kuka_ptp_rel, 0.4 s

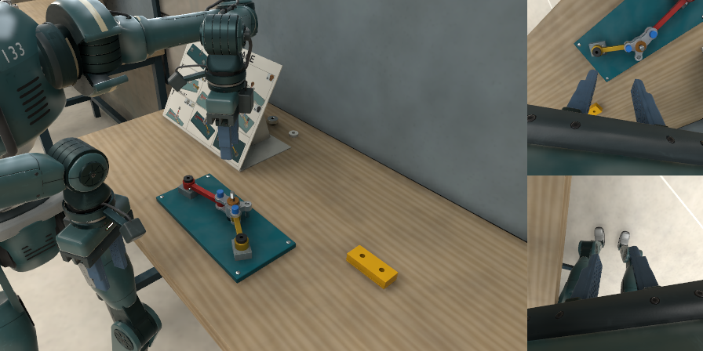R joints 97 10 -104 106 -86 76 70, 352 26 153, 0 0 -100, 41 -91 0, 38. L joints 84 79 -70 129 98 -102 86, 329 313 252, 0 0 -100, -57 82 0, 46. Torso joints 474. Base. Camera 859 -146 687, -56 58 -59, 72 69 -1

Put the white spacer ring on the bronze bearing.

R: PTP_REL {A1 0.04, A2 0.05, A3 0.01, A4 0.15, A5 -0.03, A6 -0.01, A7 0.10}
L: PTP_REL {A1 0.13, A2 3.43, A3 0.70, A4 0.36, A5 0.85, A6 -0.30, A7 1.58}
SET_base({forward 0.1, left -0.1, turn_left 0.05})
